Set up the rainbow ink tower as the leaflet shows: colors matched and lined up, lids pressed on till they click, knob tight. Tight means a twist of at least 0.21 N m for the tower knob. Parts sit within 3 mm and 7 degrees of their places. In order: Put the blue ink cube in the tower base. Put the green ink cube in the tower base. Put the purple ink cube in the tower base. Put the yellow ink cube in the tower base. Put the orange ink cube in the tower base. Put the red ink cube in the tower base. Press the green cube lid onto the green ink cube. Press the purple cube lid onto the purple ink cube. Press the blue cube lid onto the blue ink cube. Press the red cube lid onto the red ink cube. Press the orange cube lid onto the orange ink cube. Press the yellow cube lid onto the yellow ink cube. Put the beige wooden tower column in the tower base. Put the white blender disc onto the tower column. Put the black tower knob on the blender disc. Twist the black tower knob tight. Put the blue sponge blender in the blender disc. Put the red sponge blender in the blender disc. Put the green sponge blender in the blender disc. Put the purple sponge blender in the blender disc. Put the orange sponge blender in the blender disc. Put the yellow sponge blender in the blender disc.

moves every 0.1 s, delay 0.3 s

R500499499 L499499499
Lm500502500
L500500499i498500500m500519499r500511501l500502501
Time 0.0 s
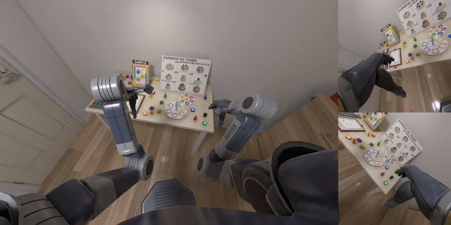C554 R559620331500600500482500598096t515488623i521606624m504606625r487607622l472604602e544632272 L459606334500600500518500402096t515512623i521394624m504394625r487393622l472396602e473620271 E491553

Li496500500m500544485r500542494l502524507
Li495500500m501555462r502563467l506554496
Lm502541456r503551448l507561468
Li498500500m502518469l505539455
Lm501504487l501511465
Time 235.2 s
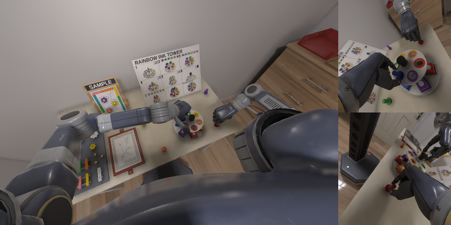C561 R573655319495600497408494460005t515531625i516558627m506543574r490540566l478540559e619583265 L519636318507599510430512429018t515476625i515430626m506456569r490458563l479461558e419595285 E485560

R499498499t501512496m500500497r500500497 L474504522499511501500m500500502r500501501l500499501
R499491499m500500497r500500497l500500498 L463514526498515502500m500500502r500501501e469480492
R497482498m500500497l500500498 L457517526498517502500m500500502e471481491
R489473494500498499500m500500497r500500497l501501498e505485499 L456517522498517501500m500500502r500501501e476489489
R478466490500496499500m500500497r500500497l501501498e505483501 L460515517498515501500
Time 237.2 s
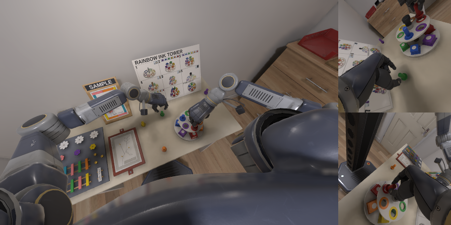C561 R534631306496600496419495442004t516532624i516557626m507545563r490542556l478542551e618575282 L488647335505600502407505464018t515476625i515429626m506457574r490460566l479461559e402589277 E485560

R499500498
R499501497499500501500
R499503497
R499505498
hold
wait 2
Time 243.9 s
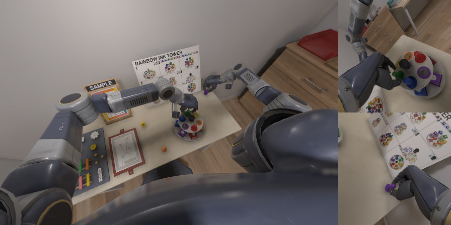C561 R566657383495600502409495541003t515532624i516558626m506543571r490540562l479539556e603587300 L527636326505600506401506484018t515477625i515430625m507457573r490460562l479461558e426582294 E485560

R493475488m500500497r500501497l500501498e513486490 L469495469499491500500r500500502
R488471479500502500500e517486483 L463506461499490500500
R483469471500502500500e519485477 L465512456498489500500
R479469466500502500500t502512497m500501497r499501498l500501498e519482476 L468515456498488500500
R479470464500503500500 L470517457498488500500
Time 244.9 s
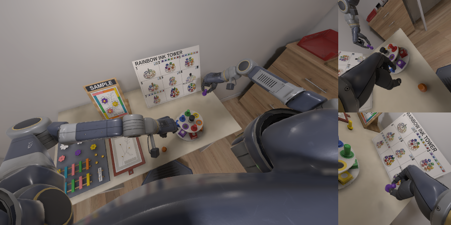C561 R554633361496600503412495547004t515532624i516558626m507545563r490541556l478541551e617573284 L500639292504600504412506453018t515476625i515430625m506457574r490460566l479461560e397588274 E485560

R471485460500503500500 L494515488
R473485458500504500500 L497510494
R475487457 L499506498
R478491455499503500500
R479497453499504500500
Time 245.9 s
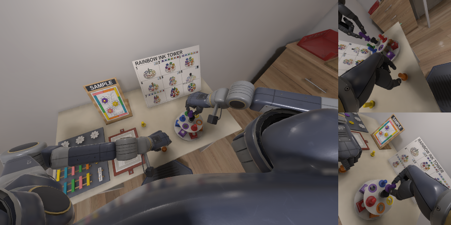C561 R526621315496600503418495557004t515532624i516558626m507545563r490543556l478541551e623555273 L494649282505600503416506445018t515476625i515430625m506457574r490460566l479461560e392597257 E485560

R498516495
R498510497
R499505498
hold
hold
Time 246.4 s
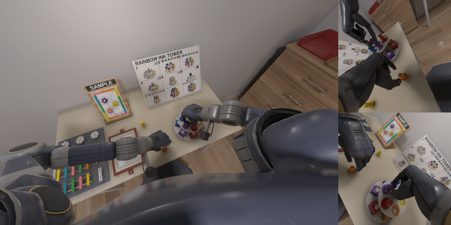C561 R523631308496600503419495559004t515532624i516558626m507545563r490543556l478541551e622572270 L494649282505600503416505445018t515476625i515430625m506457574r490460566l479461560e392597257 E485560

R500499500500501500500
hold
hold
hold
R499502499501500499500
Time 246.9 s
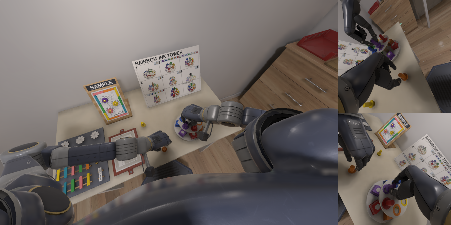C561 R523632308496600503420495560004t515532624i516558626m507545563r490543556l478541551e622573270 L494649282505600503416505445018t515476625i515430625m506457574r490460566l479461560e392597257 E485560

R499504500
R499506500501500499500
R499506500
R499504499
hold
hold
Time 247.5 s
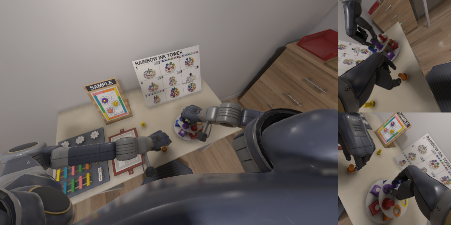C561 R523634308497600504420495560004t515532624i516558626m507545563r490543556l478541551e621576270 L494649282505600503416505445018t515476625i515430625m506457574r490460566l479461560e392597257 E485560

hold
R500502499t501506498i500494498 L500511498t500494500i500504500
R500504499t500499500i500499500 L500520497
R500503498t500498500i500502500 L501518497t500494500i500504500
R500502498t500498500i500503500 L500512498t500494500i500505500
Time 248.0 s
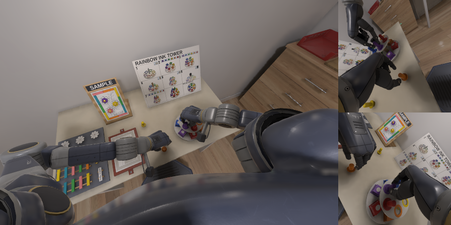C561 R523635308497600504420495560004t515532624i516558626m507545563r490543556l478541551e621577270 L494649282505600503416505445018t515476625i515430625m506457574r490460566l479461560e392597257 E485560

Rt500497500i500504500 Lt500495500
R500501499t500493500i499509500m500500502r500499502l500499501 Lt500495500i500505500
Ri499510500m500497504r500497503l501497503 Lt500494500i500505500
Rt500496500i499507499m500499507r500498506l501498505 Lt500494500i500505500
Rt500499500m500500504r500499504 Lt500496498i500504499m500500499
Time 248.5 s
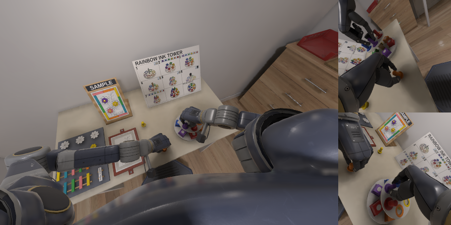C561 R523637308497600504420495560009t515529625i516561626m507545563r490543556l478541551e621578270 L495657281505600503416505445006t515468625i516436625m506457574r490460566l479461560e392600254 E485560

Rm500501505l500500502 Lt501492497i501508497m500500498r500500498l500500498
Rm500500505r500500502l500500502 Lt501488495i502512495m500500497r500500497l501500497
Li502511496m500500497
Rr500500502 L500500499t501487496i502511497m500500497r500500497l501499497
Rr500500502l501500502 L501501500m500500497r500500497
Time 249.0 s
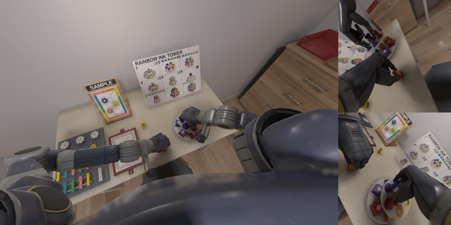C561 R523637308497600504420495560019t515523625i515570625m507543570r490540561l479539556e621578269 L495657281505600503416505445003t515465625i515439626m506457574r490460565l478461559e392600254 E485560

Rr500500502 Lm500500497l500500498
Rr500500502 Lm500500497r500500497l500500498
Rr500500502l500500501
Lm500500497r500499497l500499498
R499495500
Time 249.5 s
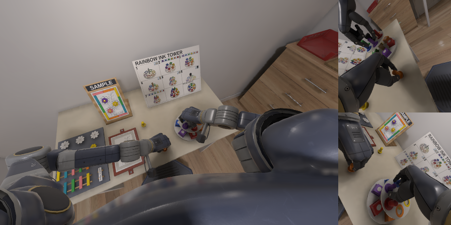C561 R523637308497600504420495560019t515523625i515571625m507543574r490540565l479539559e621578269 L495657281505600503416506445002t515464624i516439626m506456569r490460561l479460555e393601254 E485560

R499488500 Lm500500497l500499498
R501480504500501500500 L500495499m500499497r499499498
R505474512500502500500 L500487499
R511470520499504499500 L503478501500499500500
R517468527499505499500 L507469505500496500500
R519465529499506499500 L514463511501492500500
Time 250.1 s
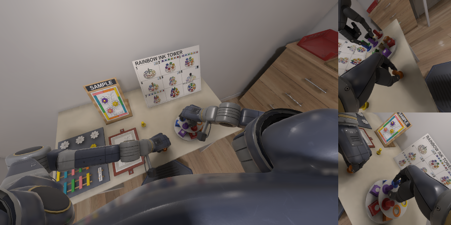C561 R523632309497600504420495560019t515523625i515571625m507543574r490540566l479539560e621575271 L495656281505600503416506445002t515464624i516439626m506456564r490459557l478459552e393600255 E485560

R517463528499506500500e499459500 L521462517501488500500e533517525
R513462528499506500500 L526465522500485500500e544517531
R510462531498506499500 L528470525500483500500e551514534
R507465531498506499500 L529474524500483500500e553507534
R506468527499505500500 L530475521501483500500e554498534
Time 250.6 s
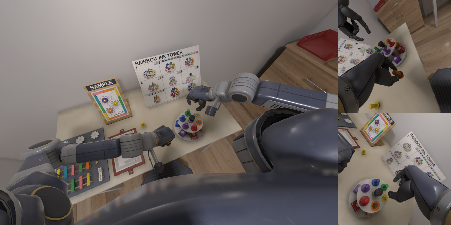C561 R531614324499600503426498567019t515523625i515571625m507543574r490540566l479539560e622553274 L501639287504600504423506436002t515464624i516439626m506455563r490458556l478459551e401604263 E485560

R505475521499504500500 L533478519501483500500e555491532
R504486514 L538485517501483500500e556488528
R502494508500501500500 L541490518501483500500e556486522
R500498503 L542493522501483500500e554484516
L539498522501484499500e547486509
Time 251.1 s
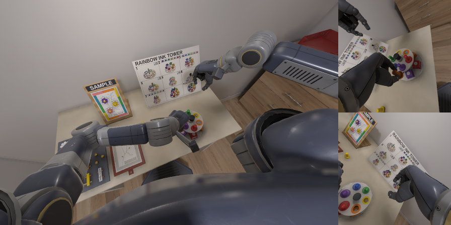C561 R535596339500600500433500574019t515523625i515571625m507543574r490540566l479539560e619542279 L517625300503600504448505415002t515464624i516439626m506455563r490458556l478459551e429606282 E485560

L534507518501486499500e539491503
L525514512501490500500
L513518506501493500500
L505518502501495499500
L502515499
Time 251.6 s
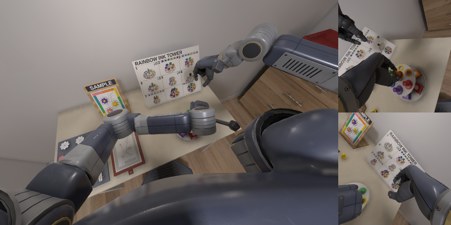C561 R535595342500600499434500575019t515523625i515571625m507543574r490540566l479539560e618542280 L538624312501600505476505403002t515464624i516439626m506455563r490458556l478459551e456599290 E485560

L500509499501499500500
hold
hold
hold
hold
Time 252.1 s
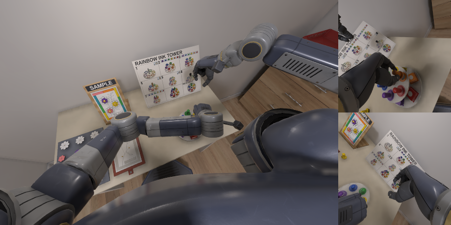C561 R535595342500600499434500575019t515523625i515571625m507543574r490540566l479539560e618542280 L542632314500600506485506401002t515464624i516439626m506455563r490458556l478459551e461600288 E485560

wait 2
L499502496502500500500t502489497i501512496r500499500l500499499
L500504494504500501500
L500506495504500501500
L499507498
hold
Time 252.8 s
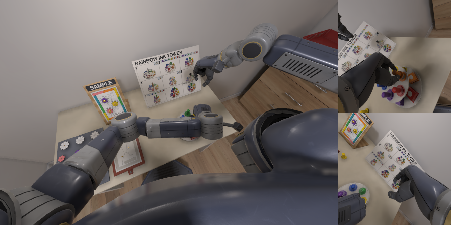C561 R535595342500600499434500575019t515523625i515571625m507543574r490540566l479539560e618542280 L542633313500600508485508401002t515464625i515439625m506455563r490458556l478458551e461601287 E485560

L499501499
hold
hold
hold
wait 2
L499499498
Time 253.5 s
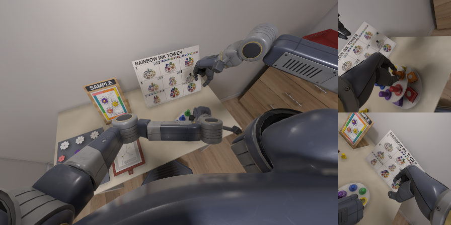C561 R535595342500600499434500575019t515523625i515571625m507543574r490540566l479539560e618542280 L542635313499599510485510402003t516465625i515439625m506455563r490457556l478458551e461602287 E485560

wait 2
L499499499
hold
L500501499t500494498i501506498
L500504498t500499500i500501500
L500505498t500502500i500498500
L500503499t500503500i500497500
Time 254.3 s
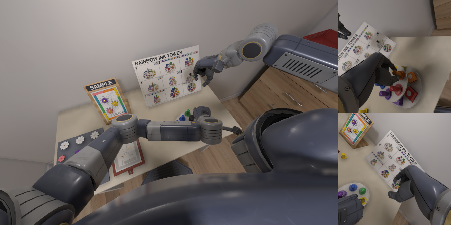C561 R535595342500600499434500575019t515523625i515571625m507543574r490540566l479539560e618542280 L542635313499599511485510402003t516465625i515439625m506455563r490457556l478458551e461602287 E485560

Lt500504500i500496500
Lt500509500i500493500m500500502r500501502l500501501
L499496499t500509500m500503504r500503503l501503503
L499489499m500501507r500502506l500501504
R499493499 L491481501m500500506r500501504l501501503e495492507
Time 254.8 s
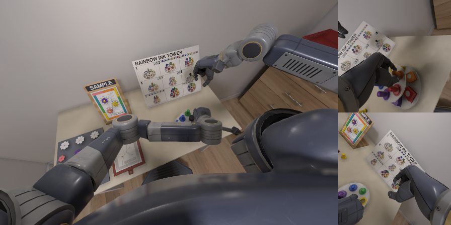C561 R535595342500600499434500575019t515523625i515571625m507543574r490540566l479539560e618542280 L543637313499599511485510402008t515468625i515436626m506455563r490457556l478458551e461603286 E485560

R498483499501499500500 L478477504499500500500m500499506r500500503l501501506
R498472500501497500500e500508505 L466478507m500500505r500500502
R498461502500495500500 L458481509499500500500m500500502r500500502
R494454505500494500500e494500517 L454483511m500500502r500500502
R488450509500493500500e488504532 L451484512499500500500t500499500r500500502
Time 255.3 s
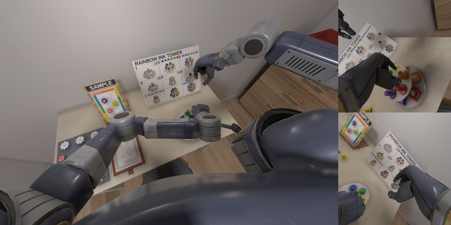C561 R535591342500600500433500574019t515523625i515571625m507543574r490540566l479539560e618541280 L538630314499600510485510402019t515477625i515430626m506457571r490460562l479461556e457601288 E485560

R480456516500493500500e480512548 L451486512498500501500r500500502
R472467525500493500500e470514557 L452490513
R465486529500492500500e465511553 L452493514498500500500
R460507525500492500500e469510540 L450493513
R458520517501492500500e473509530 L448491511499499500500
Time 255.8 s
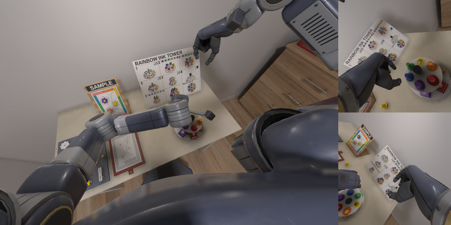C561 R530568347499600501425499566019t515523625i515571625m507543574r490540566l479539560e613545294 L513621320499600508485508402018t515476625i515429626m506457574r490460565l479461559e436602287 E485560

R458526507501491501500e476511524 L447490509498499500500
R458529499501491501500 L448490508
R458531494502492501500 L450491507499500500500e468499477
R460533488501491501500 L449493506498500501500e470498476
R464534483501491501500 L447493506e473498474
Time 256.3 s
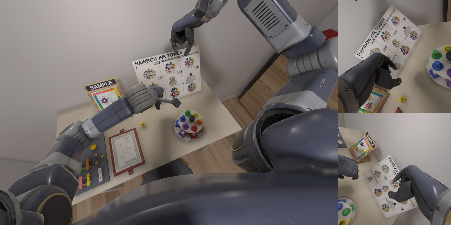C561 R509571358499600500415499553019t515523625i515571625m507543574r490540566l479539560e597551314 L485617326500600505485505401018t515476625i515429626m506457574r490460566l479461559e415603276 E485560

R466533479501491501500 L448493506499500500500e476499473
R466533476501491501500 L449493506499500500500e480499475
R467533473501491501500 L451494505499500500500e483498478
R469533471500491501500 L453495503499499500500e486498480
R471533469500492501500 L462497502499499500500e490498484
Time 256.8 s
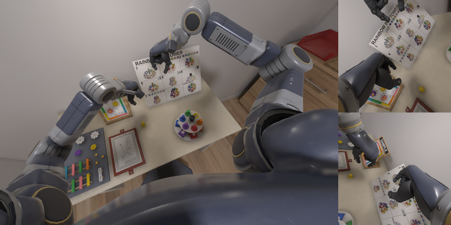C561 R488590351498600501408498538019t515523625i515571625m507543574r490540566l479539560e586560322 L457613329500600502485502401018t515476625i515429626m506457574r490460566l479461559e400603262 E485560

R472534465500492501500 L475501501
R475534464500492501500 L487502500
R478535465500492501500 L495501500
R483539468500492501500e486519501
R489544474501492501500
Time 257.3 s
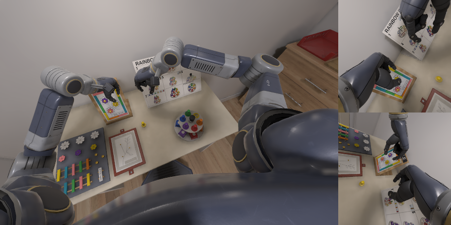C561 R471609335497600500403497522019t515523625i515571625m507543574r490540566l479539560e576569326 L435611331500600500486501401018t515476625i515429626m506457574r490460566l479461559e394603251 E485560

R493545481501493501500
R494544487500494501500
R496540492500496500500e494519494
R498532495500497500500e496513495
R499524497500497501500e498510496
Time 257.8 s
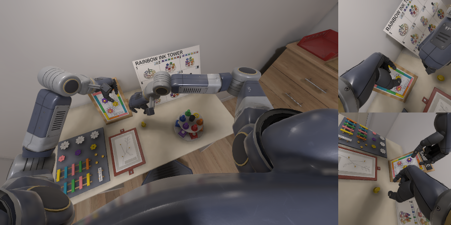C561 R463631320495600500400495507019t515523625i515571625m507543574r490540566l479539560e569581326 L433611331500600501486501401018t515476625i515429626m506457574r490460566l479461559e394603251 E485560

R500517499
R501510501
R501504500500500500500
hold
hold
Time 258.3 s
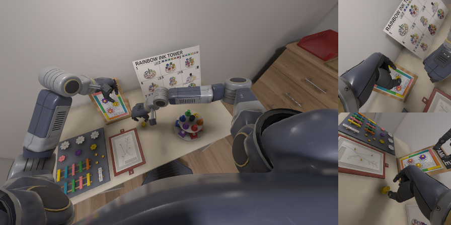C561 R461648317495600500400495501019t515523625i515571625m507543574r490540566l479539560e567589323 L433612331500600501486501401018t515476625i515429626m506457574r490460566l479461559e394603251 E485560

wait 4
R501499500 L502500499
hold
hold
hold
R501510498t500506500i500495500
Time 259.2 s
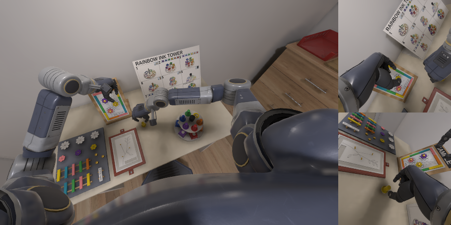C561 R461649318495600500400495501019t515523625i515571625m507543574r490540566l479539560e567590323 L434612331500600501486501401018t515476625i515429626m506457574r490460566l479461559e394603251 E485560

R501520498
R501518498t500506500i500495500
R500511498t500505500i500495500
R500505499t500505500i500495500
Rt500505500i501495500
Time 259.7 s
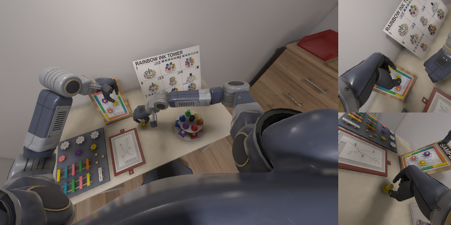C561 R461655318495600500400495501012t515528625i515567625m507543574r490540566l479539560e567592322 L434612331500600501486501401018t515476625i515429626m506457574r490460566l479461559e394603251 E485560

Rt500505500i501495500
Rt500501500i500498500
Rt500505498i500495498r500500499
Rt501509497i501491497m500500497r500500497l500500498
R501498499t501513496i502489496l501500497
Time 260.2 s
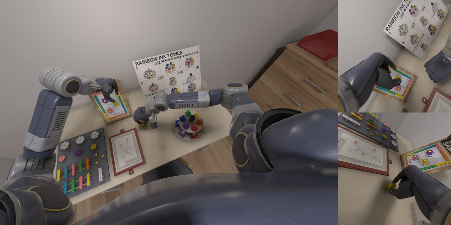C561 R461657317495600500400495501004t515534625i516561626m507543574r490540566l479539560e567594321 L434612331500600501486501401018t515476625i515429626m506457574r490460566l479461559e394603251 E485560

R502492500t501512496m500500497r500500497
R505484501m500500497r500500497l501501497
R514478499m500500497r500500497
R524474497i502489497m500500497r500500497l500500498e524484500 L501499499
R534472496m500500497r500500497l500500498e533481496
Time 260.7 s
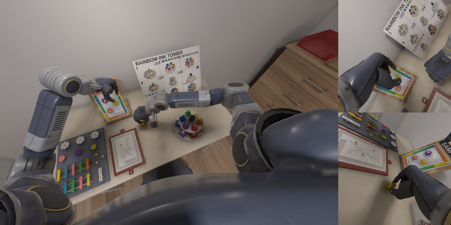C561 R462655318495600500400495501002t515535624i516560625m507543571r490540563l479539557e567593321 L434612331500600501486501401018t515476625i515429626m506457574r490460566l479461559e394603251 E485560

R540472496e539480490
R543473498m500500497r500501497l500501498e541480485
R545475500e541479481
R545477503
R545478506m500501498r499501499l500501499
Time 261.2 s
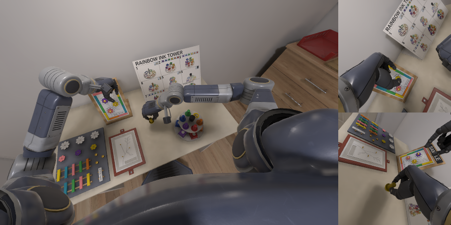C561 R478640317494600500400494501002t515535624i516560626m507543566r490540559l479540553e582585319 L434612331500600501486501401018t515476625i515429626m506457574r490460566l479461559e394603251 E485560

R545478508
R545479508
R546480509m500501499r500502499l500501499e528489465
R548483510e524490464
R549490509
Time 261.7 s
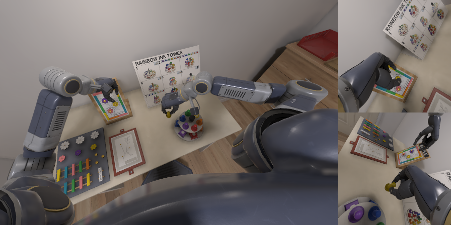C561 R503628321494600500400494501002t515535624i516560626m507544563r490542557l478541552e605575305 L434612332500600501486501401018t515476625i515429626m506457574r490460566l479461559e393603251 E485560

R548498507
R543507502
R537514499e508506470
R525517498
R515518499
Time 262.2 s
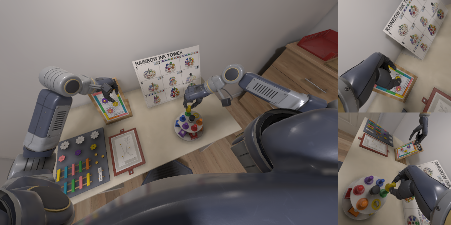C561 R528622326494600500400494501003t515535624i516560626m507545562r490543556l478542551e618573283 L434611332500600501486501401018t515476625i515429626m506457574r490460566l479461559e393603251 E485560

R507515499
R503511499
R500505498
hold
hold
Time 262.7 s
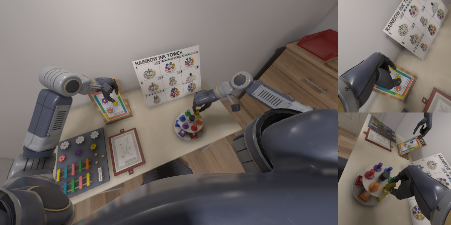C561 R539631325495600500400495501003t515535624i516560626m507545562r490543556l478542551e620577273 L434611332500600500486500401018t515476625i515429626m506457574r490460566l479461559e393603251 E485560

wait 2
Rt502510497i501488496
R500500499
R501502500501500502500
R503504501502500505500
R502505500
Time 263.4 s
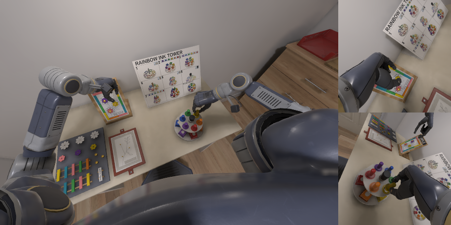C561 R539632325495600500400495501003t515535624i516560626m507545562r490543556l478542551e620578272 L434611332500600500486500401018t515476625i515429626m506457574r490460566l479461559e393603251 E485560

R501506498500500501500
hold
R500501499
hold
hold
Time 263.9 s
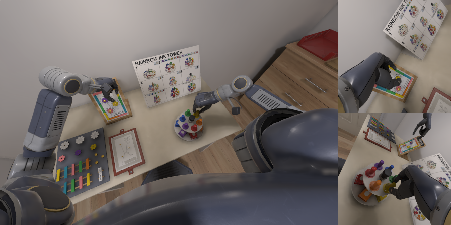C561 R539635326490600501400490501003t516535624i516560625m507545562r490543556l478542551e619582269 L434611332500600501486500401018t515476625i515429626m506457574r490460566l479461559e393603251 E485560

R499502499t500508498i501491497
R499504499t500503499i500497499
R500503499t500499500i500501500
R500501499t500498500i500502500
R500501499t500497500i499503500
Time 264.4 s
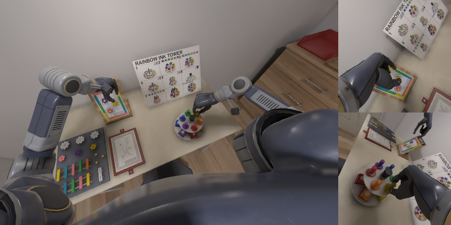C561 R539636326490600501400490501003t516534624i516560625m507545562r490543556l478542551e619582269 L434611332500600500486500401018t515476625i515429626m506457574r490460566l479461559e393603251 E485560

R500500499t500496500i499504500e500498502
R500492499t500488500i500511500m500499505r500498503l500498504e502493502
R499482498t499487500i500512500m500499504r500496505l500499503e503490502
R499471495500501500500m499499508r500499505l501498506e504486500
R501463493500503500500t499495500m499499507r500499503l501500503e506480496
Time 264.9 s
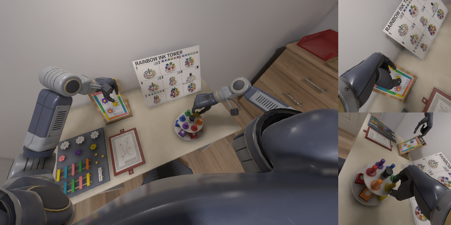C561 R539636326490600501400490501010t516530624i515565626m507545562r490543556l478542551e619583269 L434612332500600500486500401018t515476625i515429626m506457574r490460566l479461559e393603251 E485560

R506457495500507499500r500500502l500500503
R511454498499510498500m500500503r500500502l500500502
R520458504499512498500m500500502r500500502
R528464510499513498500r500500502e504478486
R537471512499514498500r500500502l501500501e503480482
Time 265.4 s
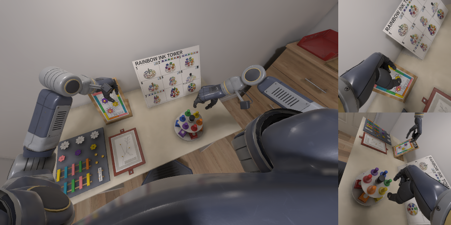C561 R541617324492600502401492508027t515518625i515576626m506543573r490540562l478540557e622573267 L434612332500600500486500401018t515476625i515429626m506457574r490460566l479461559e393603251 E485560

R542478510499514498500r500500502e501484481
R539489505499512498500r500500502e500492481
R535499502499510498500l500499501e499498483
R532505501499508498500e497527489
R530511498500508498500e489566495
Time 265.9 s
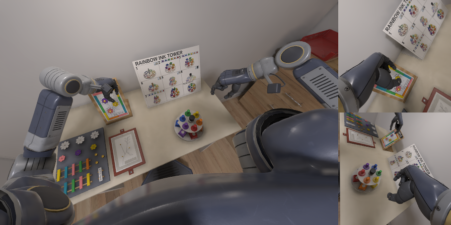C561 R559601330496600502406496533027t515518625i515576626m506543574r490540565l479540559e624562258 L434612332500600500486500401018t515476625i515429626m506457574r490460566l479461559e393603251 E485560

R527518496500509498500e478584501
R523522494499508498500e471575505
R514524491499507498500e468561504
R507522491499506499500e470547503
R503517492499504499500e475534503
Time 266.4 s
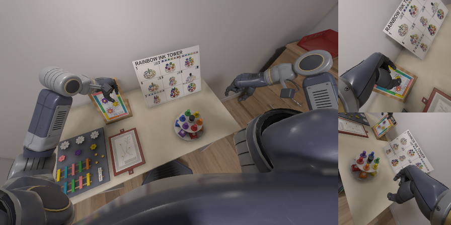C561 R576607330499600501413498549027t515518625i515576626m506543574r490540566l479539560e619585252 L433612332500600500486500401018t515476625i515429626m506457574r490460566l479461559e393603251 E485560

R501511495e483520503
R500505497e492508502
R500501499500500499500
hold
hold
